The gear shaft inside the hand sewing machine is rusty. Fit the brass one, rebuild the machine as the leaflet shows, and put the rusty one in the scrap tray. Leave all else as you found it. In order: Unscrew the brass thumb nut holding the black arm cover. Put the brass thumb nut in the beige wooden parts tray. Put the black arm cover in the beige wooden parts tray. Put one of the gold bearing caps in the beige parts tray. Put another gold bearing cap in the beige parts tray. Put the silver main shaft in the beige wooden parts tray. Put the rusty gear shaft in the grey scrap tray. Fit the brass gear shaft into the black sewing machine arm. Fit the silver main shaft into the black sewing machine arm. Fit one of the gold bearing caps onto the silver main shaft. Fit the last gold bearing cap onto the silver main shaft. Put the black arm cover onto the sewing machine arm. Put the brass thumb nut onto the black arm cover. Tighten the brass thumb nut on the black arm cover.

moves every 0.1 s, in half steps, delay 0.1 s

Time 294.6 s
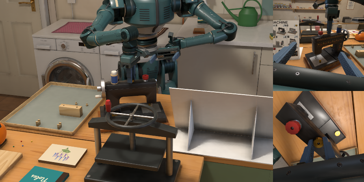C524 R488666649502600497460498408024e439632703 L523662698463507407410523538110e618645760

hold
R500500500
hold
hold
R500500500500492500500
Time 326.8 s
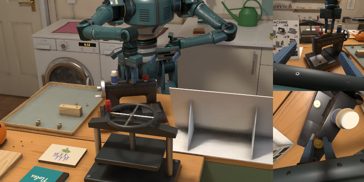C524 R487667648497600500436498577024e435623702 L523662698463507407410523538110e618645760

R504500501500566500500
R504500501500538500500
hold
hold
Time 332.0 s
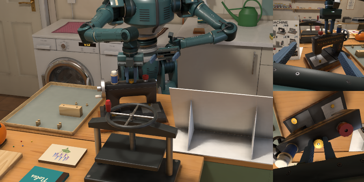C524 R487667650502600503599498490024e436626702 L523662698463507407410523538110e618645760

R501502494498534500500
R501502494498514500500
hold
hold
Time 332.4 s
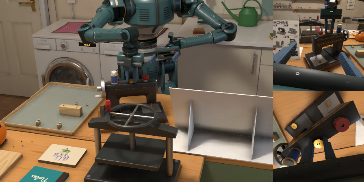C524 R487667650502600502595498470024e437627702 L523662698463507407410523538110e618645760

R501502494498524500500
R501502494498544500500
R499502494498534500500
R499502494498514500500
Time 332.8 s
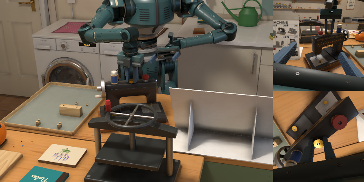C524 R487667650503600502589498455024e437627702 L523662698463507407410523538110e618645760

hold
hold
R499502496498526500500
R501502496498544500500
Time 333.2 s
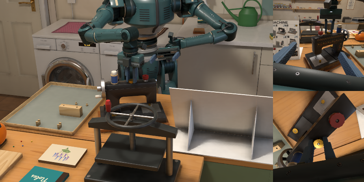C524 R488667650503600502587498451024e437627702 L523662698463507407410523538110e618645760

R499502496498534500500
hold
R499502496500506500500
hold
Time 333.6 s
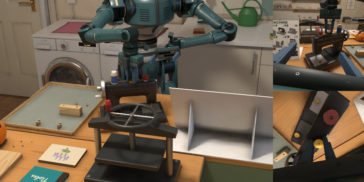C524 R488667650503600501575498434024e437628703 L523662698463507407410523538110e618645760

hold
R499502496498526500500
R499502496498544500500
R499502496500534500500
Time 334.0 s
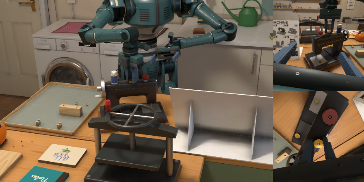C524 R488667650503600501570498429024e437628703 L523662698463507407410523538110e618645760

hold
hold
R499502496500526500500
R499502496500546500500
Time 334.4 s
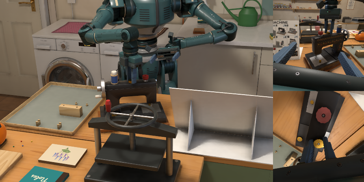C524 R488667650503600500560498420024e437628703 L523662698463507407410523538110e618645760

R499502496500536500500
hold
hold
R498502498498504500516
